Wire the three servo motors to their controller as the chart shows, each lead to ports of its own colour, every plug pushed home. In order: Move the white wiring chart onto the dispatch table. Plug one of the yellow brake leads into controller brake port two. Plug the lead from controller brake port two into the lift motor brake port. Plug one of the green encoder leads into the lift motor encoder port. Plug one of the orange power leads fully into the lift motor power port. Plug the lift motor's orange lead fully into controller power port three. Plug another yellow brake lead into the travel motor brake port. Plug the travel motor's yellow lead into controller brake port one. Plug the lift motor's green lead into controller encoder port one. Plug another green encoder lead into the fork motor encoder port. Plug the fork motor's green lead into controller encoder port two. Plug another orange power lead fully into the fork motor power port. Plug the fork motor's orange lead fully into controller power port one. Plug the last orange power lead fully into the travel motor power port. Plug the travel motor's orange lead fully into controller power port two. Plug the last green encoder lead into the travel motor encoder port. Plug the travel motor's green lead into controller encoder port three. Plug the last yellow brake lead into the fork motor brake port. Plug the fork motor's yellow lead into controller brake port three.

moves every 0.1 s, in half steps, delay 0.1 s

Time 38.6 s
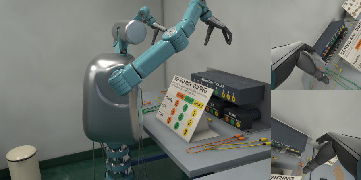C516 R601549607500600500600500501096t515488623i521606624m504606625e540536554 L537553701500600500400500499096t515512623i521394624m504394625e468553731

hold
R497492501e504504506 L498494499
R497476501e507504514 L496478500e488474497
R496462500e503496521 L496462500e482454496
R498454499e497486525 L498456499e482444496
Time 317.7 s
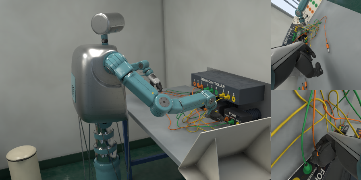C516 R611664619575567500469534589001t518534607i518558609m506544574e521617570 L528643720520597516440500580013t518473607i517434608m507456574e445607768

Rt500502500i500499499
Rt500501500
Rt500501498i500496497m500500499
Rt500504497i501492496m500500497
Rt501506496i502491495
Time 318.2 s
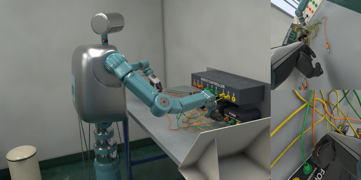C516 R611664620574567501469534589000t517536606i519555608m506544573e521617570 L528643720520597516440500580013t518473607i517434608m507456574e445607768

R504500500m500500497
R510500502m500500497
R514500503i501491496m500500497
R517500504m500500497
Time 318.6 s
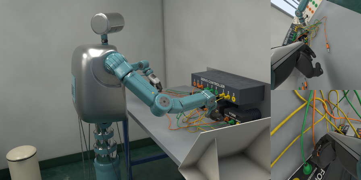C516 R612664620574567500469534589000t518535606i520554608m506544569e522617570 L528643720520597516440500580013t518473607i517434608m507456574e445607768

R520498506
R525496507m500500497
R529496507
R532494508m500500497
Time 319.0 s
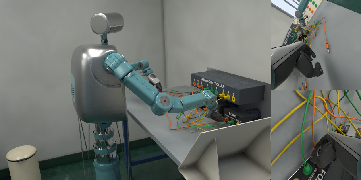C516 R613664620574567501468534588000t519535605i519553607m506544566e523616572 L527642720520597516440500580013t518473607i517434608m507456574e445607768

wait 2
Rm500501499
hold
Ri501493497
R507498501t499503498i500498498m500500502
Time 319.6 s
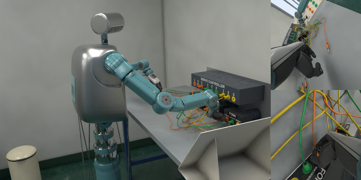C516 R614664621574567501468534588000t519535605i519553607m506545563e524615574 L528642720520597516440500580013t518473606i517434608m507456574e445607768

R500500500t499497500i499506500m500497504
Rt499493502i499512500m500499509
Rt499492502i498512501m500500508
Rt499493502
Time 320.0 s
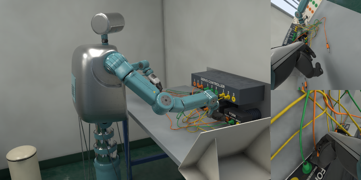C516 R615664621574567501469534589003t518533605i518559607m506543568e524616573 L528643720520597516440500580013t518473607i517434608m507456574e445607768

R497498499t499497500m500500502
R486480493t500500499m500500502
R477460482
R479454468t500501500i500499500
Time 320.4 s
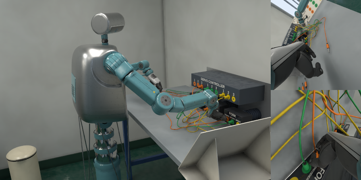C516 R614663621575567500469534589013t517527607i517567608m506543574e523616571 L528643720520597516440500580013t518473607i517434608m507456574e445607768

R489456455
R496468441500500500500
R500476435
R499482433
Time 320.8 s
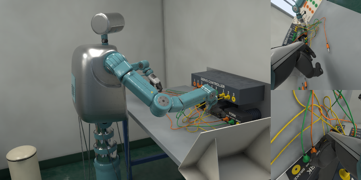C516 R611654611575566500469535589012t517528606i517566608m506543574e520614562 L528643720520597516440500580013t518473607i517434608m507456574e445607768

R501482436
R495484450502506504500
R486486463504512509500
R466484473505518515500
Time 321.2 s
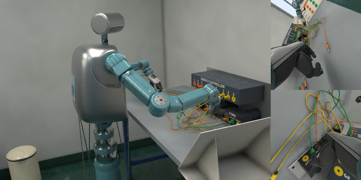C516 R610650598574567500470534589012t517528606i517566608m506543574e518611554 L528643720520597516440500580013t518473607i517434608m507456574e445607768

R447478478506522519500e471496463
R429474479508524523500
R419474479510524522500
R417476484511524521500
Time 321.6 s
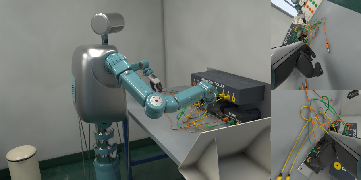C516 R599646593564576492480526594012t517528606i517566608m506543574e512609546 L528643720520597516440500580013t518473607i517434608m507456574e445607768

R420478496512522523500
R426484515512522523500
R433492536512522523500
R440498561514522522500
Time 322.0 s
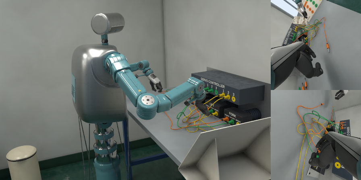C516 R582642592550586490493516598012t517528606i517566608m506543574e503606537 L528643720520597516440500580013t518473607i517434608m507456574e445607768

R446502581513520520500
R454504590512518519500e509542540
R461506589514518516500
R471506574514516516500
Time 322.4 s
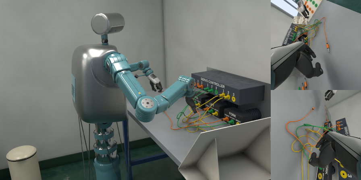C516 R570642608535593491506507600012t517528606i517566608m506543574e503611541 L528643720520597516440500580013t518473607i517434608m507456574e445607768

R480506555513514514500
R491502530508508509500
hold
R500500500
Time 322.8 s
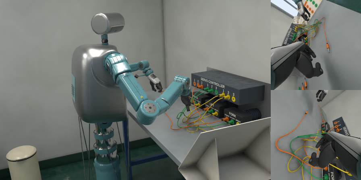C516 R565643620526597496516500599012t517528606i517566608m506543574e504617548 L528643720520597516440500580013t518473607i517434608m507456574e445607768

hold
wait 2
B500496500
B499485499
B499469498
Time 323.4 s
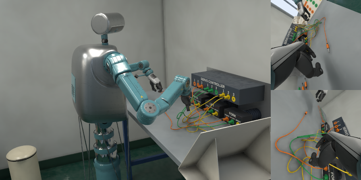C516 R565643620526597496516500599012t517528606i517566608m506543574e505617548 L528643720520597516440500580013t518473607i517434608m507456574e445607768

B499455498
B499448497
B498449497
B499457498
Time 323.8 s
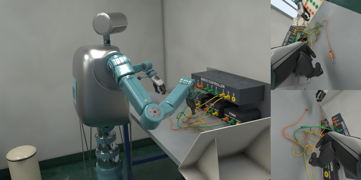C516 R570643602526597496516500599012t517528606i517566608m506543574e509617531 L534643702520597515440500580013t518473606i517434608m507456574e451607751

B499471499
B500488499
hold
hold
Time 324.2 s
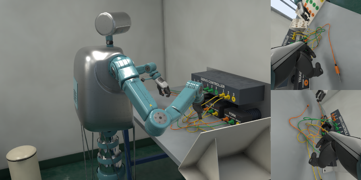C516 R574643588525597497517499599012t517528606i517566608m506543574e513617517 L539643688520597516441499580013t518473606i517434608m507456574e456607738

hold
hold
hold
hold
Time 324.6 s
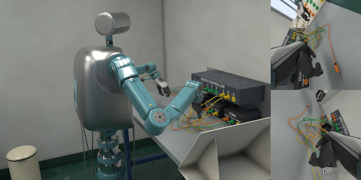C516 R574643589525597496517499599012t517528606i517566608m506543574e513617518 L538643690520597515441500581013t518473607i517434608m507456574e456607739

hold
hold
E505500
E523502
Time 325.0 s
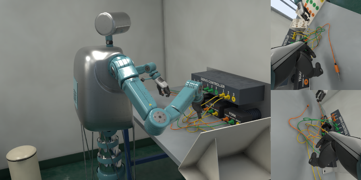C516 R574643589526597496517499599012t517528606i517566608m506543574e513617518 L538643690520597515441500581013t518473606i517434608m507456574e456607739

E550505
E582508
E612511
E635513
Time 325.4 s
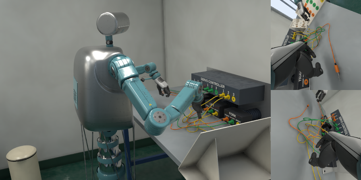C516 R574643589526597496517499599012t517528606i517566608m506543574e513617518 L538643690520597515441500581013t518473607i517434608m507456574e456607739

E650515
E655516
E651516
E638514
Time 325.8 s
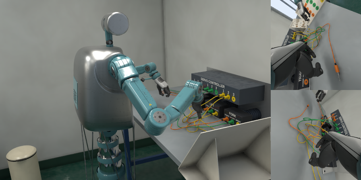C516 R574643589526597496517499599012t517528606i517566608m506543574e513617518 L538643690520597515441500581013t518473607i517434608m507456574e456607739

E615512
E586508
E552505
hold
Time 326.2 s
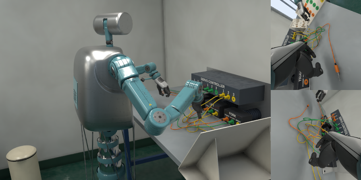C516 R574643589526597496517499599012t517528606i517566608m506543574e513617518 L538643690520597515441500581013t518473606i517434608m507456574e456607739

hold
hold
hold
hold
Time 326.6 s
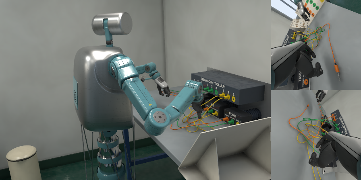C516 R574643589526597496517499599012t517528606i517566608m506543574e513617518 L538643690520597515441500581013t518473607i517434608m507456574e456607739

hold
L510504508502486496500
L519510514504474495500
L517512515506466494500
L511512514506464494500
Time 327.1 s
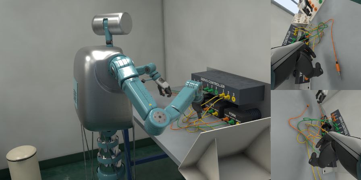C516 R574643589526597496517500599012t517528606i517566608m506543574e513617518 L541644692520596520431500573013t518473606i517434608m507456574e456609738

L505514511506464494500
L501514509508464495500
L495514508509464496500
L492512505507464496500
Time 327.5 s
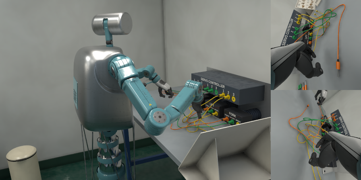C516 R574643589526597496517500599012t517528606i517566608m506543574e513617518 L541647694518594529414500552013t518473606i517434608m507456574e455613735

L491512504508464495500
L488514503509464496500
L487514502509464499500
L486514500509464499500
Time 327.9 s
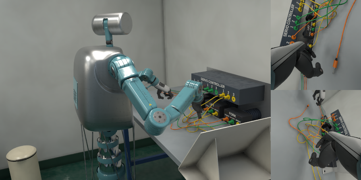C516 R574643589526597496517500599012t517528606i517566608m506543574e513617518 L539649696511592538404500528013t518473607i517434608m507456574e455619729

L486514500509464499500
L487514499509464499500
L490512499510464501500
L492514498510466501500
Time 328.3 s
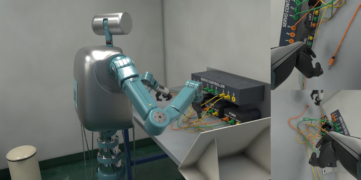C516 R574643589526597496517500599012t517528606i517566608m506543574e513617518 L536652696501589545400500501013t518473606i517434608m507456574e457625722

L494518499509472499500
L497526499507478500500
L500536500
L502542499501496502500
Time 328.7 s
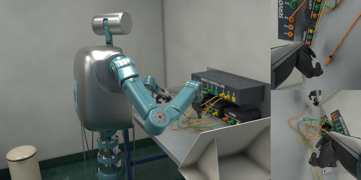C516 R574643589526597496517500599012t517528606i517566608m506543574e513617518 L534657696491587549402500482013t518473607i517434608m507456574e460629714

L500530500
hold
hold
hold
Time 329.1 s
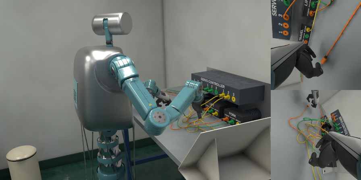C516 R574643589526597496517499599012t517528606i517566608m506543574e513617518 L534662696490586549402500481013t518473607i517434608m507456574e459630713

hold
L500514500
L500528500499500498500
L500532500
L498528501
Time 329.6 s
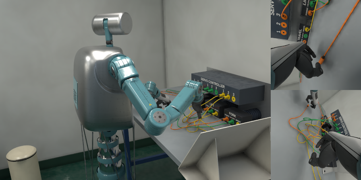C516 R574643589526597496517499599012t517528606i517566608m506543574e513617518 L534665696491587549402500481013t518473607i517434608m507456574e458631712

L500524500e498500504
L500522500
L500514500
hold
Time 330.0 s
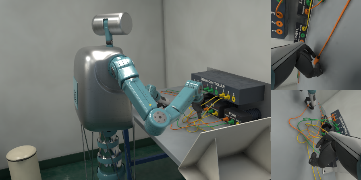C516 R574643589526597496517499599012t517528606i517566608m506543574e513617518 L534670696491587549402500481013t518473607i517434608m507456574e457631713

hold
Lt500497500i501503500
Lt500495500i501505500
Li501505500
Lt500497500i500505500
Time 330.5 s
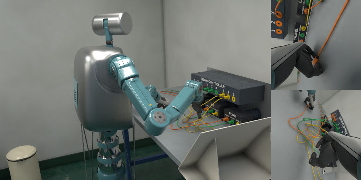C516 R574643589526597496517499599012t517528606i517566608m506543574e513617518 L534670696491587549402500481009t518470607i518436608m507456574e457631712

Li500505500
Lt500501500i500501500
Lt500500499i500501499m500500499
Lt500498498i500502498m500500497
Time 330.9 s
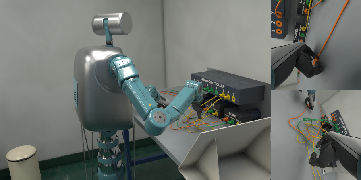C516 R574643589526597496517499599012t517528606i517566608m506543574e513617518 L534670696491587549402500481005t518469607i518441608m507456574e457631712

hold
Lt500497499i501504499m500500497
L500498500m500500497
L500494500m500500497
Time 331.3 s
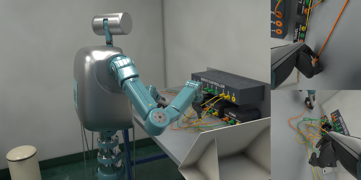C516 R574643589526597496517499599012t517528606i517566608m506543574e513617518 L534670696491587549402500481004t518467606i518441608m507456571e457631712

L500488500i500504498m500500497
L501478502m500500497
L501472502
L500480500m500499498
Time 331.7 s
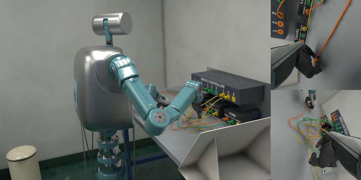C516 R574643589526597496517499599012t517528606i517566608m506543574e513617518 L534668696491587549402500481004t518467606i518441608m507456567e457631713

hold
hold
hold
hold
L500484500500502500500t500495498i501507497
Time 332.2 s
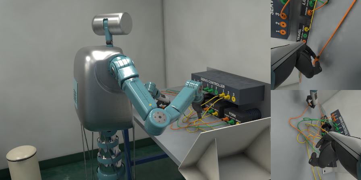C516 R574643589526597496517499599012t517528606i517566608m506543574e513617518 L534665696491587549402500481004t518467606i518441608m507455565e458631713

L503468501500508500500t501492496i502510495
L508462502500516500500t501491495i502510494m500500499
L514460503500526500500t501490495i502511494m500500498
L525446505500532500500t500493497i502508496
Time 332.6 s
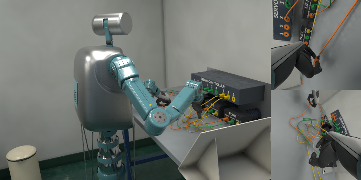C516 R574643589526597496517499599012t517528606i517566608m506543574e513617518 L535660696494587549401500487004t518467606i518441608m507455565e458629715

L534430509500532500500t500496498i501506497
L543418511500534500500e534458538
L548410512498534501500t500494497i501507497e539452539
L550408511498534501500t500493497i502508496
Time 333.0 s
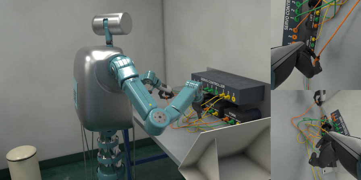C516 R574643589526597496517499599012t517528606i517566608m506543574e513617518 L542646698506587550401500511004t518467607i518442608m507455563e462623723

L549414509500534500500t500492496i502509495
L545422507500534500500t500491496
L540432507500534500500t500490495i501510494
L534446504500532500500t501490495i502511494
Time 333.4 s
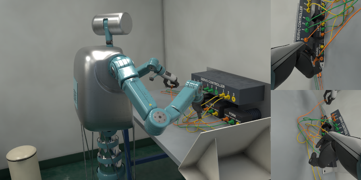C516 R574643589526597496517500599012t517528606i517566608m506543574e513617518 L553628699518587547407500536004t518467607i519442608m507455563e471613728

L528460503499532498500
L525472503499532498500i502511494
L522484500500532500500
L518498498498534501500
